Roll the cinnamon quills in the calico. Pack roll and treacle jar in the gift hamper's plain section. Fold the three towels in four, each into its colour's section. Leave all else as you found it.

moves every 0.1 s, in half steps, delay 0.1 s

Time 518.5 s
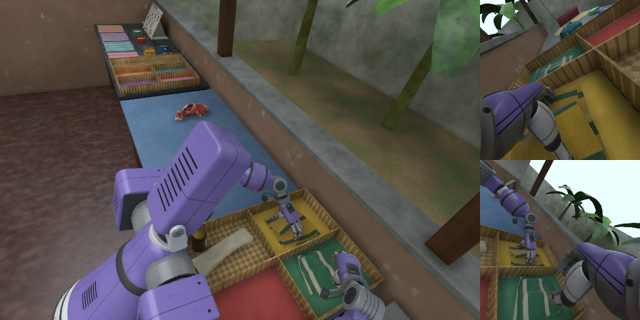C542 R594697347509595530527469591039t515520624i521574625m504575625r487575621e545673251 L577753423502600498434503575096t516519619i521387619m504387621r487390620e492687444

Lt499499501i500499500m500501501r500500499
Lt499501500m499500500r500497498
L498512499t498504498i500496498m500495497r500492495
Lt499505498i500498499m500496498r500493496
L498514499498502499500t500505497i500496497m500493495r500492495
L498512499t498504497i500499499m500496497r500497498
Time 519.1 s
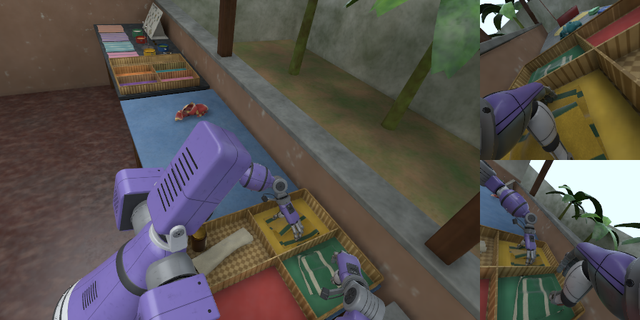C542 R594697347509595530527469591039t515520624i521574625m504575625r487575621e545673251 L578754422502600498434503575096t515523617i521383618m504384620r487385616e492688444

L499512497498504499500t499505495i500495496m500492494r500494496
L499512497i500498499m500498499r500498499
L499512497498502499500t501504495i500496497m500495497r500495496
L500510500498502499500t501503496i500497497m500498498
L498510499t501503496i500496497m500496497r500496496
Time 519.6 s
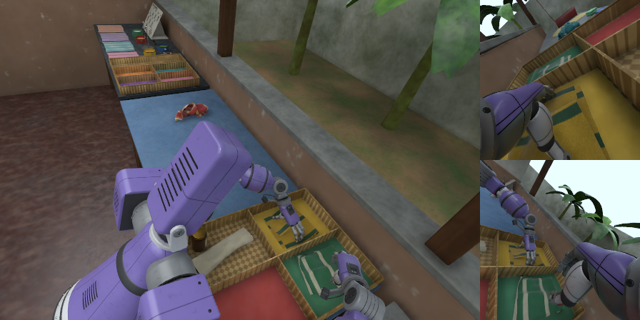C542 R594697347509595530527469591039t515520624i521574625m504575625r487575621e545673251 L578755422502600498436503576096t513531611i521379615m504378615r487378612e493688443

L499508497500504500500t501503497i500496496m500496496r500496497
L499508497t501503498i500497498m500496497
Lt501503498i500497497m500495496r500497497
L500506500t501502498
hold
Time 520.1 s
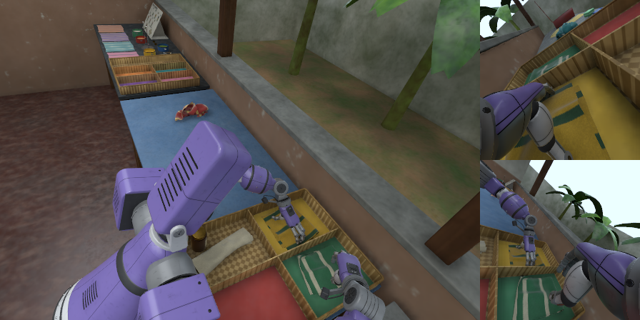C542 R594697347509595530527469591039t515520624i521574625m504575625r487575621e545673251 L578756421502600498437503578096t515536606i521374610m504372610r487373608e494689442

L500502500498502499500t501500500i500500501m501500500r500501502
L500502500t500497503i500503502m500502501r500505505
Lt500494506i500505503m500503502
Lm500503502
Lt500494505i500502501
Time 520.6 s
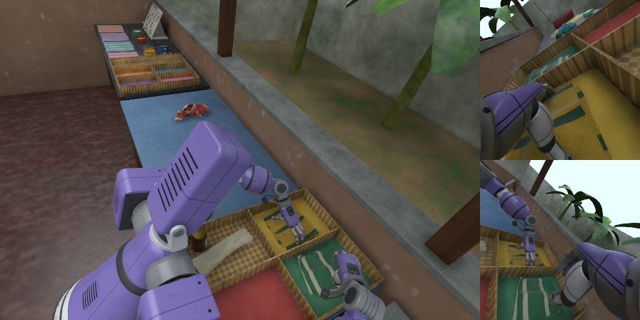C542 R594697347509595530527469591039t515520624i521574625m504575625r487575621e545673251 L578756421502600498438503578096t515536606i521375611m504371609r487375610e494689442

Lr500501501
Lt500496503i500499500r500502501
hold
L499502497t500497502
L499496497t500498502
L500486500i500499499r500499500
L500476500t500499501i500498499m500499500r500496497e498482508
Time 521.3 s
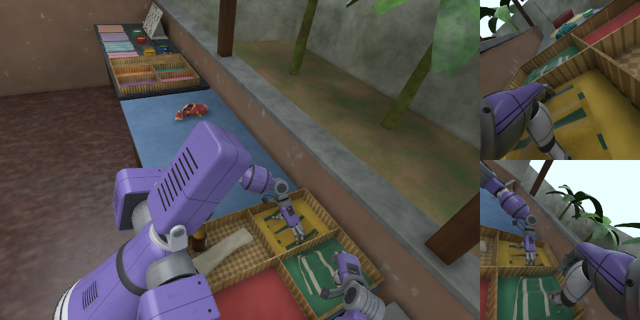C542 R594697347509595530527469591039t515520624i521574625m504575625r487575621e545673251 L578756421502600498438503578096t515534608i521376611m504373610r487378611e494689442

L500470500i500497498r500494496
L500468500t500498502i500502502m500502502r500502501
L499470502500498500500t500495504i500505504m500505504
L501468503500496500500t500492506i500508506m500507506r500506504
L500466504498494499500t500490507i500505504m500510508r500505504
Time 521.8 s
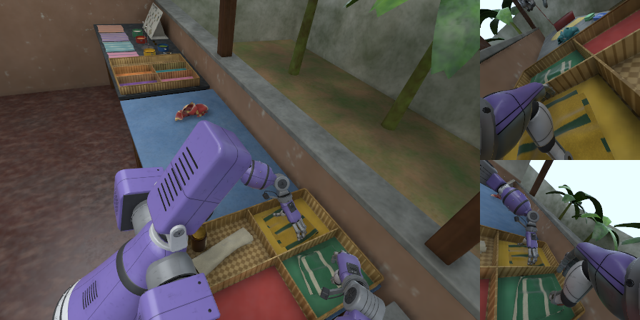C542 R594697347509595530527469591039t515520624i521574625m504575625r487575621e545673251 L578748421503600497438504578096t515532611i521376612m504374612r487377611e493685444

L499464506497490498500t500491506i500507505m500506505r500507505
L499462509497488498500i500510507m500509506r500511507
L499462509497486498500t500496502i500513507m500507504r500512507
L499462509497486498500t500496502i500513506m500512505r500512505
L498462511498486496500t500494503m500513503r500511502e483472518
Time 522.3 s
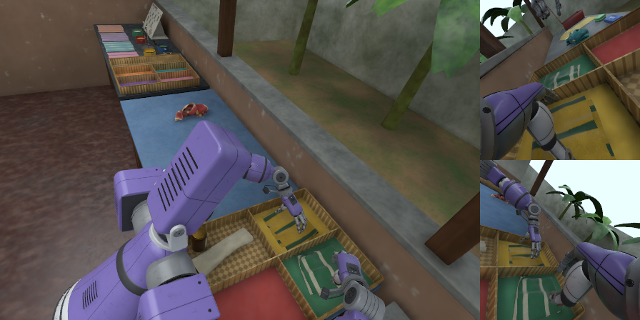C542 R594697347509595530527469591039t515520624i521574625m504575625r487575621e545673251 L578739423504600495431506572096t515520619i521389622m504387622r487389619e489680448

L498466511498486496500t500493504i500509502m500511502r500510501
L498468511497486498500t500493503i500508501m500509501r500507500
L499472509498488499500t500490503m500506501r500506500
L500476507498490499500t500489501i500507500m500508500r500507500
L500484504498492499500t500489501i500511500m500511500r500511500
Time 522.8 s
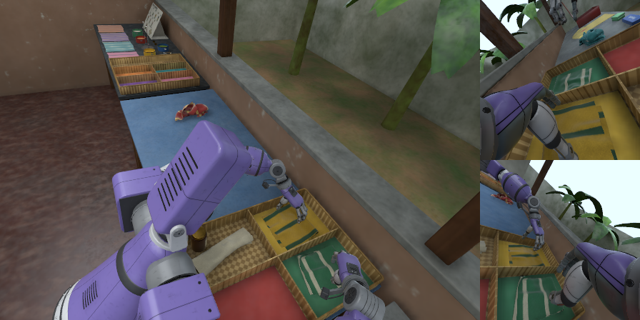C542 R594697347509595530527469591039t515520624i521574625m504575625r487575621e545673251 L578730425507600494422509562091t515510624i521404625m504403625r487403621e485674452

L500490504498494499500t500488500i500510500m500511500r500506500
L499496502t500489500i500505500m500505500r500505500
Lt500495500i500503500m500503500r500503500
L500500500t500495500i500501500
Lt500497500i500503500m500502500
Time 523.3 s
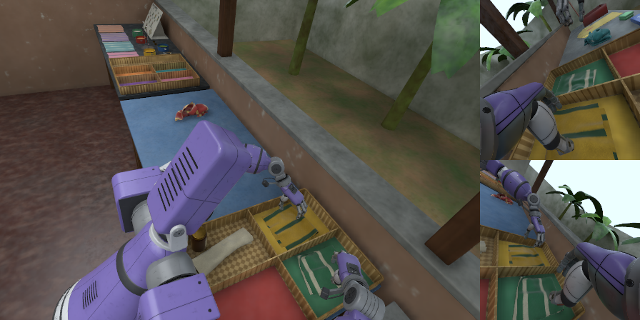C542 R594697347509595530527469591039t515520624i521574625m504575625r487575621e545673251 L578727426508599493420511559063t515493624i521415625m504414625r487414621e483673453

Lt500498500m500503500r500503500
L499502497500496500500t500498500i500501500m500501500r500503500
L498504492500492500500t500491500i500505500m500503500r500505500
L494508487502486501500t500495500i500504500m500504500r500504500
L491512483502480504500t500496500i500505500m500505500r500505500
L492514479502474504500t500497500i500504500m500505500r500504500
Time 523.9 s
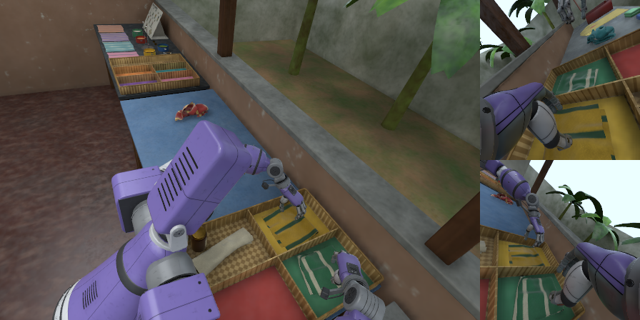C542 R594697347509595530527469591039t515520624i521574625m504575625r487575621e545673251 L577728425508600494416510554051t515485624i521420625m504418625r487419621e482672454

L491518476502468504500t500496500m500501500r500505500e500466500
L487518474501466505500t501486498i500508499m500503499r500504500e507460495
L487520474500466504500t500497500i500504500m500505500r500504500
L488522472501464505500t499497500i500505500r500504500
L489520475501464505500t499499501i500504501m500504501r500505500
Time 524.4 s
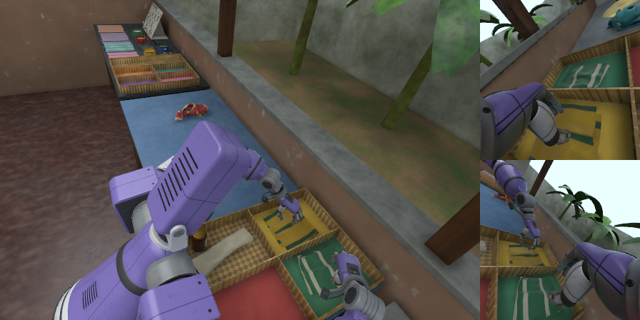C542 R594697347509595530527469591039t515520624i521574625m504575625r487575621e545673251 L574733419505600498404505529035t516476624i521428625m504424625r487426621e483664453

L490520478501466505500i500504500m500505500r500505500
L491520483500468507500t500496500i500505500m500505500r500505500
L494520487500470507500t500496500m500506500r500504500e519506488
L496520491500472507500t500496499m500501499r500505500e520502486
L496518491499472509500t501487497i500508498m500503499
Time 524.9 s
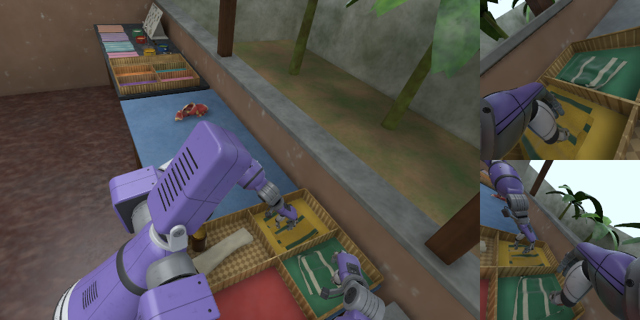C542 R594697347509595530527469591039t515520624i521574625m504575625r487575621e545673251 L571738414500600500400500499026t515474624i521434625m504432625r487433621e487664451

L495520493497472512500t500497500i500505500m500505500r500504500
L497520494497474512500t500499501m500504501r500503500
L498520496497476512500t499501502i500502501m500504501r500504500
L498518496498480511500t500498501m500505500
L498518496498484508500t500495500i500503500m500506500r500503500
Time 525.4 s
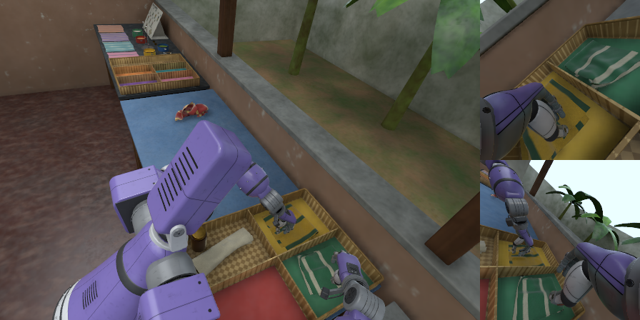C542 R594697347509595530527469591039t515520624i521574625m504575625r487575621e545673251 L570744412490599497404489475015t515469624i521440625m504437626r487439622e492666447

L498520499499490506500t500493498i500504499m500503499
L500520500t501488496i500508497m500503498
L500520500499498502500t500499500i500501500m499501500
L500520500t500503501i500498501
L500518500e505504496
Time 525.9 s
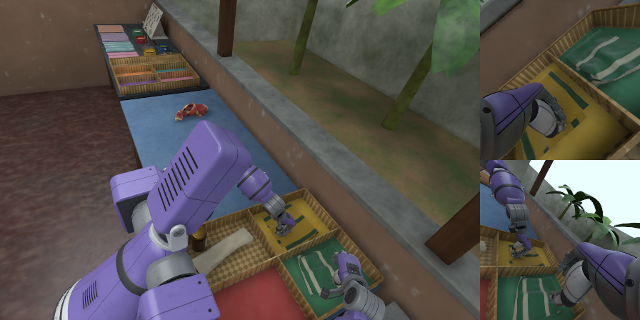C542 R594697347509595530527469591039t515520624i521574625m504575625r487575621e545673251 L570749411485599494407484467000t516459622i521446624m504443624r487442621e495669445

L500516500
L500510500
L499508502
L502504504
L503504502
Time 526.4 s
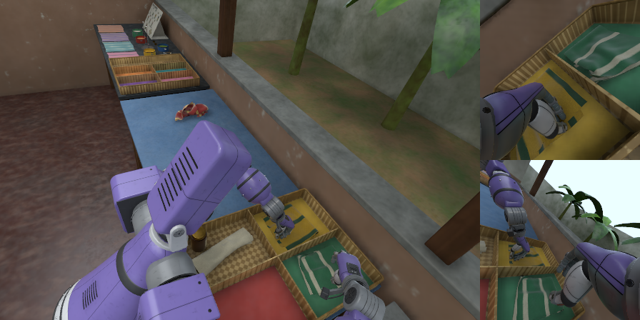C542 R594697347509595530527469591039t515520624i521574625m504575625r487575621e545673251 L570752411485599494407484467005t515464624i521443625m504443625r487442621e495670444

L505504503m501499500
L509502505
L511502504i501497501
L511502504i501496501m500498501
L511502504
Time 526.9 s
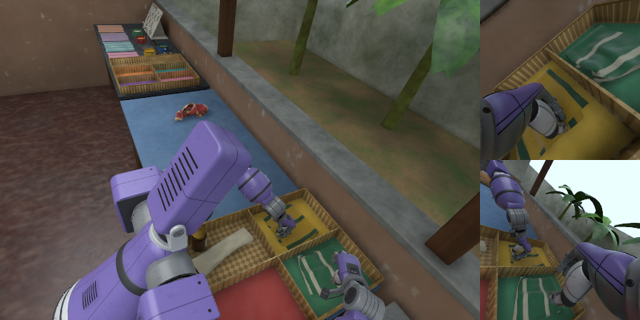C542 R594697347509595530527469591039t515520624i521574625m504575625r487575621e545673251 L571752412485599494407484467004t515464624i521445625m505444625r487442621e496670443

L513502505i500496501m500498501
L513502505i500496501
L513502505
L511502504i500496501
L510502506m499498500
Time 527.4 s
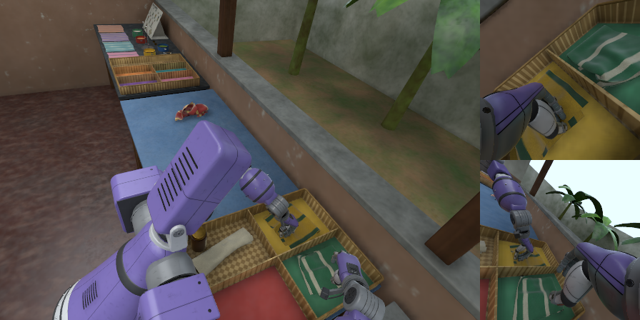C542 R594697347509595530527469591039t515520624i521574625m504575625r487575621e545673251 L575752414485599494407484467005t515464624i521443625m505443625r487442621e497671442

L510502506
L511502504i500497501
L511500504m500499501
L509500505m500499501
L507500504i500497501
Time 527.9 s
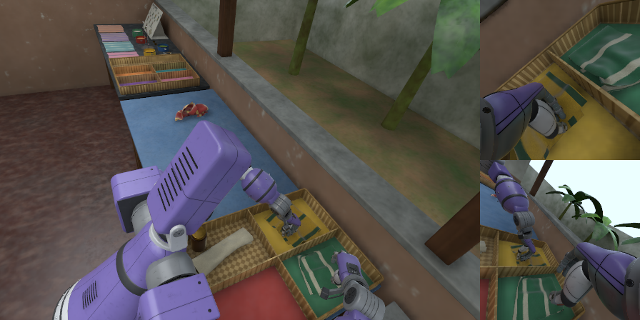C542 R594697347509595530527469591039t515520624i521574625m504575625r487575621e545673251 L577752415485599494407484467007t515464624i521442625m504442625r487442621e499672441

L505500503i500498501
Lm500500501
Li500499501m500501500
hold
hold
L500496500501500498500t500501500i500498500m500499499r500499500
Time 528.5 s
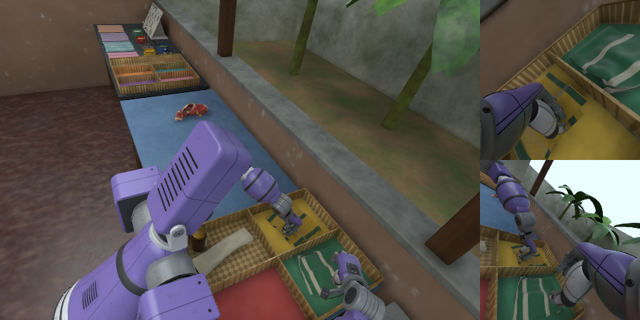C542 R594697347509595530527469591039t515520624i521574625m504575625r487575621e545673251 L578752416485599494407484467006t515464624i521442626m504442626r487442621e499672440

L500492500t500503501i500496500m500498500r500498500
L500484500502502497500m500498500
L500478500502504497500t500503500i500499499m500498500r500498500
L500474500502504497500i500500499m500498500r500498500e494480506
L498474499501504494500e493478508
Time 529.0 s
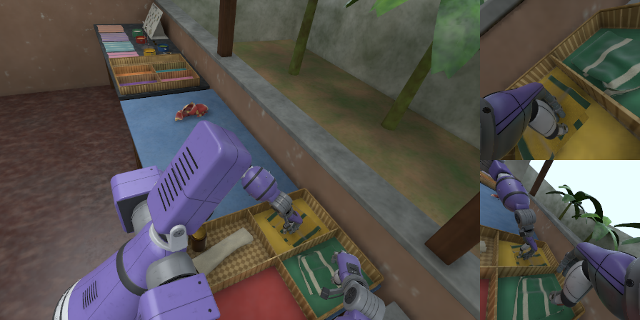C542 R594697347509595530527469591039t515520624i521574625m504575625r487575621e545673251 L578748416488599496406487468012t515467625i521439626m504440625r487440621e498670441

L497470501501506494500t500502500i500498500m500497500r500497500
L495468501501510494500t500503500i500497500r500497500
L491464504501514491500t500503500i500497500m500497500r500497500
L486462508501518491500t500503500r500498500
L483458513499522490500t500503500i500497500m500497500r500497500
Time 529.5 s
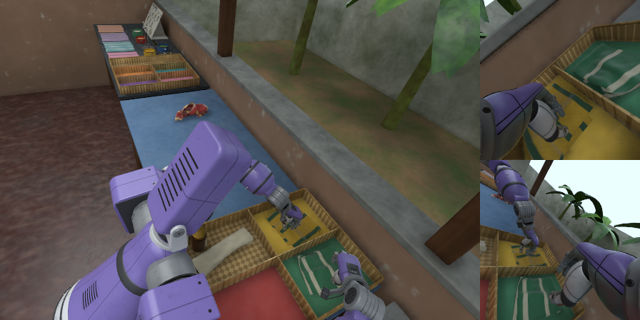C542 R594697347509595530527469591039t515520624i521574625m504575625r487575621e545673251 L577739416494600498403494477019t515470624i521436625m504436625r487436621e494665445

L479456513500526488500
L475452515501528487500t500503500i500497500m500497500r500497500
L474452517500530488500i500498500e447476531
L476456518500530488500t500503500i500497500m500497500r500497500e449478528
L473456519498532487500
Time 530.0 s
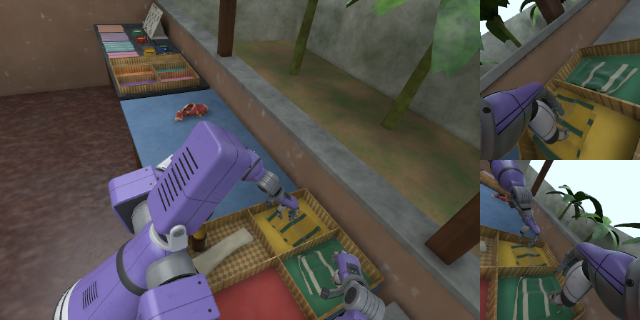C542 R594697347509595530527469591039t515520624i521574625m504575625r487575621e545673251 L571726421506600499400507505027t515474624i521432625m504432625r487432622e479659455

L474460517497530489500t500504500i500497500m500497500r500497500
L476460518499528490500t500503500
L479468513501524491500t500504500i500497500m500497500r500497500
L484472511500520493500
L488480509499516495500t500503500i500497500m500497500r500497500
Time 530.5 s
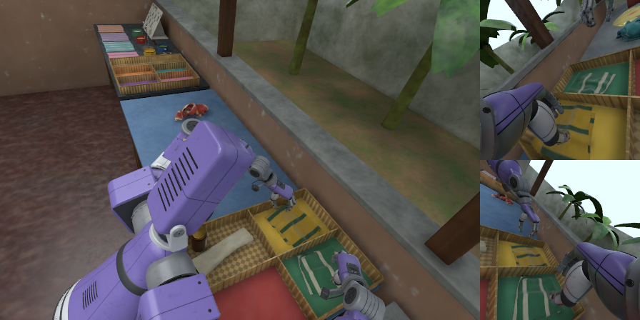C542 R594697347509595530527469591039t515520624i521574625m504575625r487575621e545673251 L565717424515599496405515526035t515478624i521428625m504429625r487428622e468658460

L491488507499510497500
L496494502
L499498502500502500500
hold
hold
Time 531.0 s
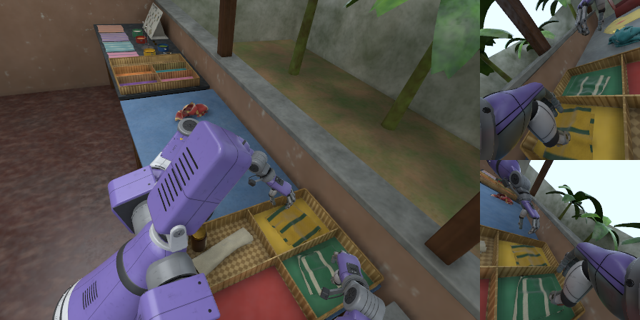C542 R594697347509595530527469591039t515520624i521574625m504575625r487575621e545673251 L564715425516598494407517533039t515480624i521426625m504426625r487425622e465659461

hold
hold
hold
L498502499
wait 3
B496502500
B485506500
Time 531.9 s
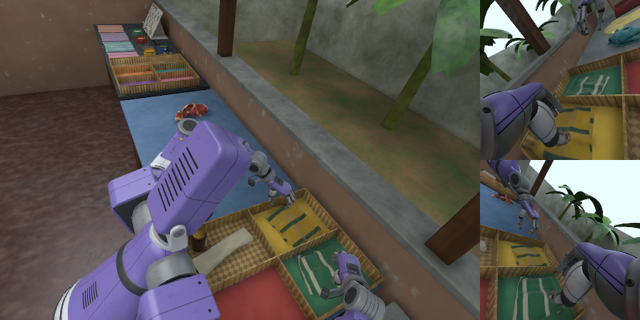C542 R594697347509595530527469591039t515520624i521574625m504575625r487575621e545673251 L564715425516599494407517533039t515480624i521426625m504426625r487425622e465659461

B471513500
B459518500
B451522500
B452521500
B457519500
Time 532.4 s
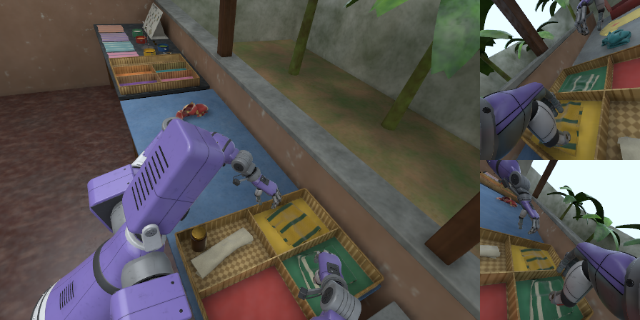C542 R577697347509595530527469591039t515520624i521574625m504575625r487575621e528673250 L546715425516599494407517533039t515480624i521426625m504426625r487425622e447659460

L503500499 B469514501
B485507501
hold
B502500499
B502502499
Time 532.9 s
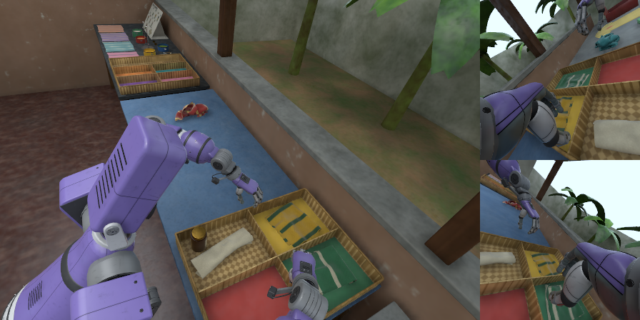C542 R561697347509595530527469591039t515520624i521574625m504575625r487575621e512673250 L531714425517598494407518533039t515480624i521426625m504426625r487425622e432659460

B500505500
B499507501
B499509500
B500510500
B500511500
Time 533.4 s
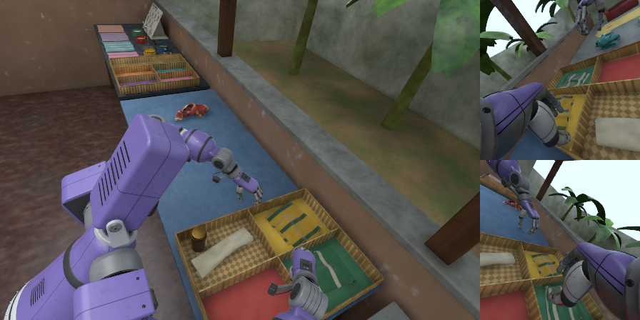C542 R561697349509595530527469591039t515520624i521574625m504575625r487575621e511673252 L530715427516599494407517533039t515480624i521426625m504426625r487425622e431659462

B500512500
B500514500
B500515500
B500517500
B500518500
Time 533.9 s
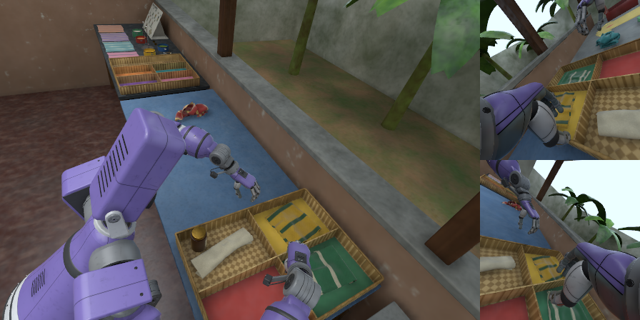C542 R558697355509595530527469591039t515520624i521574625m504575625r487575621e508673259 L527715433516599494407517533039t515480624i521426625m504426625r487425622e428659469

B500520500
B500521499
B500522499
B500523500
B500525500
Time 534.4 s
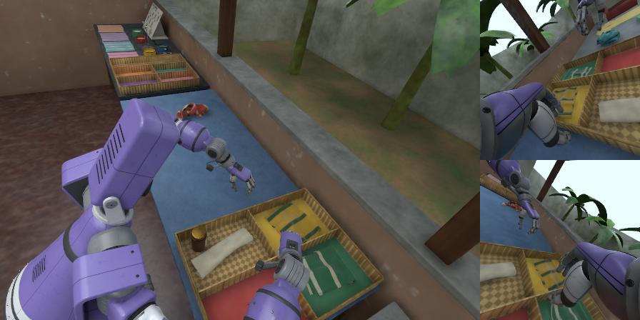C542 R553697366509595530527469591039t515520624i521574625m504575625r487575621e503673270 L522715444516599494407517533039t515480624i521426625m504426625r487425622e423659480

B500527500
B500528500
B500529500
B500529500
B500530500
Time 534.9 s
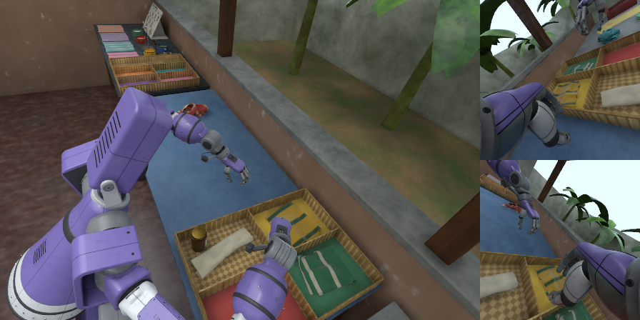C542 R547697377509595530527469591039t515520624i521574625m504575625r487575621e497673281 L517715456516599494407517533039t515480624i521426625m504426625r487425622e418659491

B500532500
B500534500
B500534499
B500535499
B500536500
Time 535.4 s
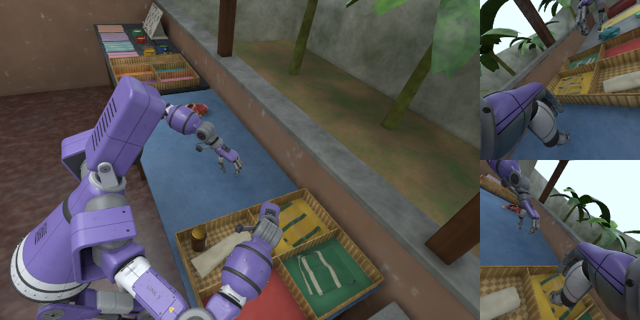C542 R539697394509595530527469591039t515520624i521574625m504575625r487575621e488673299 L509715472516599494407517533039t515480624i521426625m504426625r487425622e409659510

B500536500
B500537500
B500538500
B500539500
B500539500
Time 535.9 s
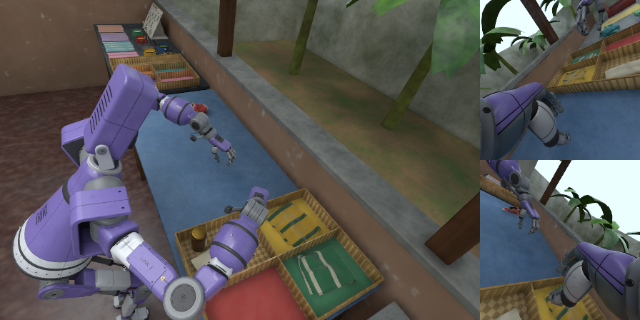C542 R530697412509595530527469591039t515520624i521574625m504575625r487575621e480673317 L500715490516599494407517533039t515480624i521426625m504426625r487425622e400659528

B500540499
B500540499
B500541500
B500541500
B500541500
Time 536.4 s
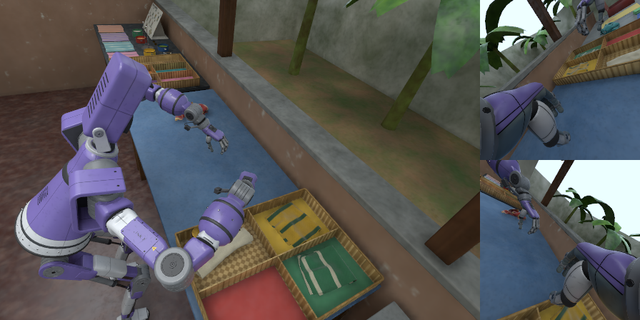C542 R522697429509595530527469591039t515520624i521574625m504575625r487575621e472673333 L492715507516599494407517533039t515480624i521426625m504426625r487425622e393659543

B500541500
B500542500
B500542500
B500541499
B500542499
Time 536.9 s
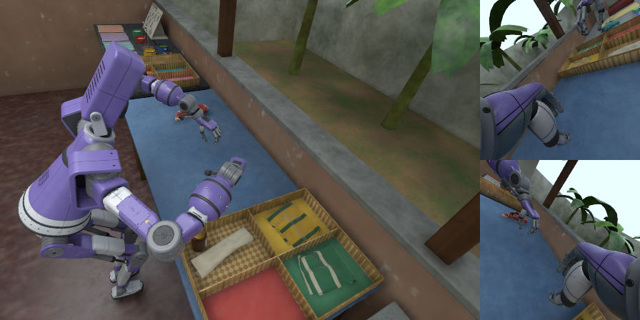C542 R511697451509595530527469591039t515520624i521574625m504575625r487575621e461673357 L481715530516599494407517533039t515480624i521426625m504426625r487425622e381659567

B500542500
B500543500
B500543500
B500542500
B500542500
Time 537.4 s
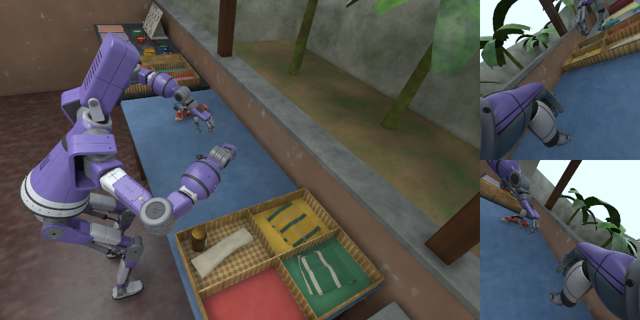C542 R502697472509595530527469591039t515520624i521574625m504575625r487575621e451673377 L472715550516599494407517533039t515480624i521426625m504426625r487425622e372659588

B500541500
B500540500
B500540499
B500540499
B500539500
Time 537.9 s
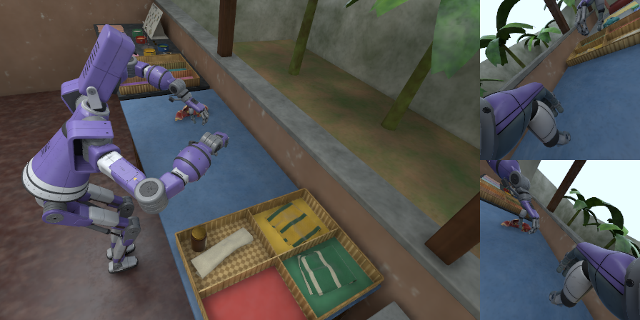C542 R493697489509595530527469591039t515520624i521574625m504575625r487575621e443673393 L463715567516599494407517533039t515480624i521426625m504426625r487425622e364659604

B500538500
B500538500
B500538500
B500537500
B500536499
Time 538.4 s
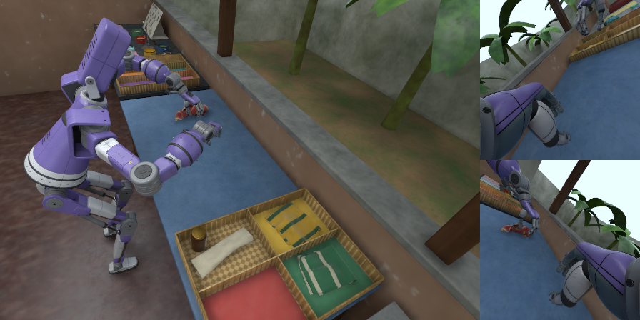C542 R484697508509595530527469591039t515520624i521574625m504575625r487575621e434673412 L454715586516599494407517533039t515480624i521426625m504426625r487425622e356659622

B500535499
B500534500
B500533500
B500533500
B500532500
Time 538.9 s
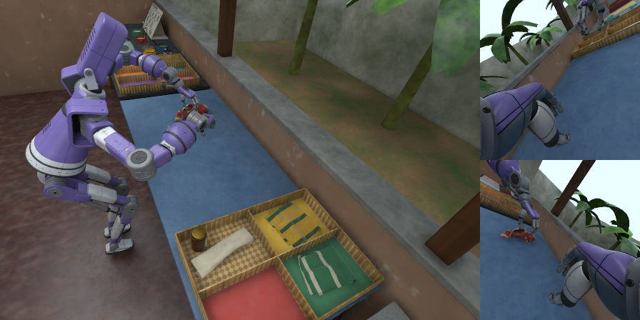C542 R476697526509595530527469591039t515520624i521574625m504575625r487575621e425673431 L446715604516599494407517534039t515480624i521426625m504426625r487425622e346659642

B500530500
B500529500
B500528500
B500527500
B500525500
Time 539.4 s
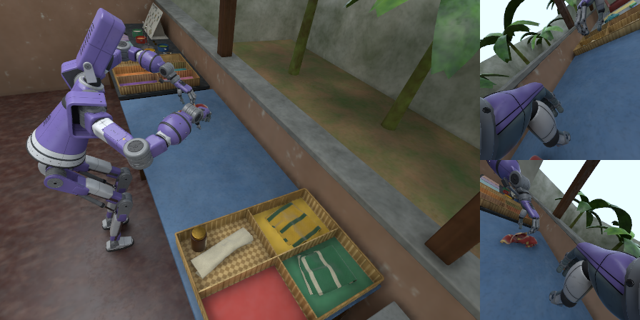C542 R470697539509595530527469591039t515520624i521574625m504575625r487575621e419673443 L440715617516599494407517533039t515480624i521426625m504426625r487425622e341659654

B500524500
B500523500
B500522499
B500520499
B500519500
